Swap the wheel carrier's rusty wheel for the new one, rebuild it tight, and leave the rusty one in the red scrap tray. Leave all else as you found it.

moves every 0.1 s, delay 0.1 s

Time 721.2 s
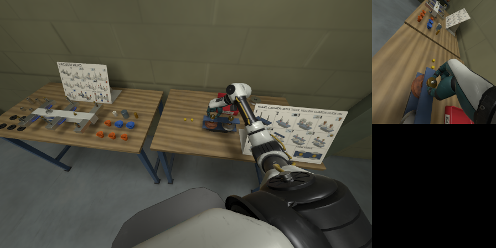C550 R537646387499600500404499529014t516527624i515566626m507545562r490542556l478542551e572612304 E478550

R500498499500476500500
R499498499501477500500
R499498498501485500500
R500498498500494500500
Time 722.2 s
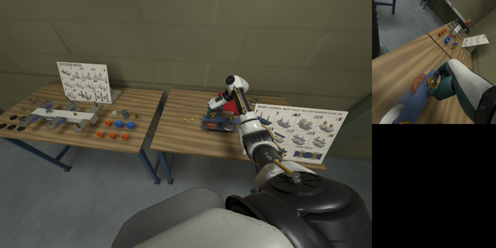C550 R538646387499600499400499493014t516527624i515566626m507545562r490542556l478542551e564608313 E478550

hold
R500496499
hold
R499498498
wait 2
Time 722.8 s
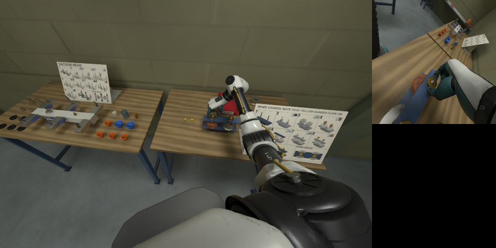C550 R537646386499600500400499494014t515527624i515566626m507545562r490543556l478542551e563608313 E478550

R500498499
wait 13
Rt500509498i501491498
Rt500502500i500498500
Rt500498500i500502500
Rt500496500i500503500
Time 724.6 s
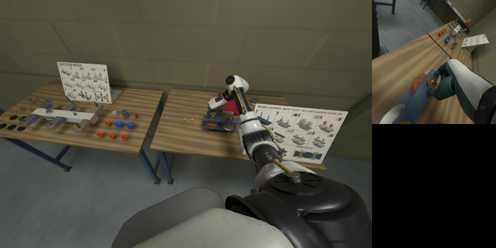C550 R538646387499600499400499494015t516526625i515567626m507545562r490543556l478542551e563608313 E478550

Rt500493500i501507500m500500502r500499501l500499501
Rt499495500i500506499m500499506r500499502l500500503
Rt500498500i500503499m500498507r500498506l500499504
Rm500499507r500499504l501497504
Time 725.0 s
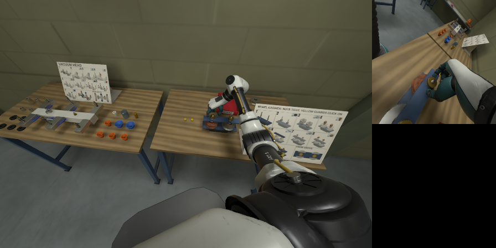C550 R538646387499600500400499494023t515521625i515573626m507544565r490542557l478541552e563608313 E478550

Ri500499500m500500506l501498504
Rr501498503l501499504
hold
Rr500499503
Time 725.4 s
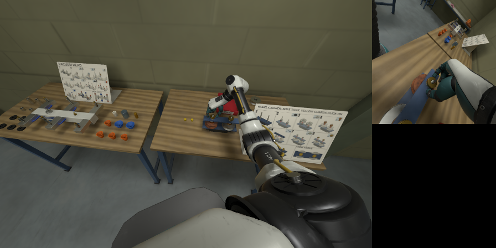C550 R538646387499600499400499493023t515521625i515573625m507543573r490540563l479539558e563608313 E478550

hold
Rm500500501
Rr500501501
Rr500501501
Rr500501501
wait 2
R499498498500504500500
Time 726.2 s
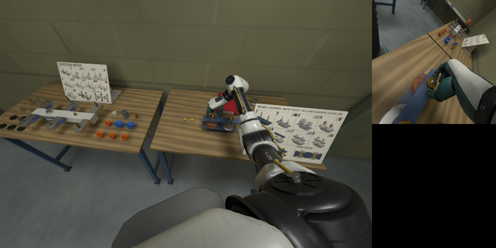C550 R538646387499600499400499493023t515521625i515573625m507543574r490540566l479539559e563608313 E478550

R499498498500512500500
R500499498500519500500
R500498498500522500500
R499498498500524500500
